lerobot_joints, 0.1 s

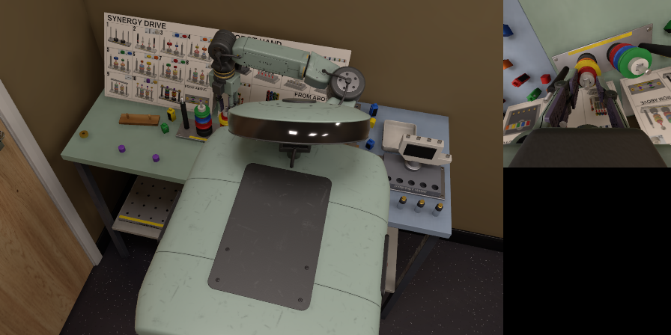R joints 19 113 -78 105 -65 95 106, 584 280 141, 0 0 -100, 29 96 0, 31. Torso joints 575. Base. Camera -410 -62 1175, 59 16 -79, 25 -97 0
{"j1.pos": 19.4, "j2.pos": 112.7, "j3.pos": -77.7, "j4.pos": 105.1, "j5.pos": -64.8, "j6.pos": 95.0, "j7.pos": 106.1, "grip.pos": 26, "t1.pos": 575.4, "forward.pos": 0.0, "left.pos": 0.0, "turn_left.pos": 0.0}

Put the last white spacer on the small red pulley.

{"j1.pos": 19.4, "j2.pos": 113.0, "j3.pos": -77.5, "j4.pos": 104.9, "j5.pos": -64.6, "j6.pos": 95.3, "j7.pos": 106.0, "grip.pos": 35, "t1.pos": 575.4, "forward.pos": 0.0, "left.pos": 0.1, "turn_left.pos": 0.0}
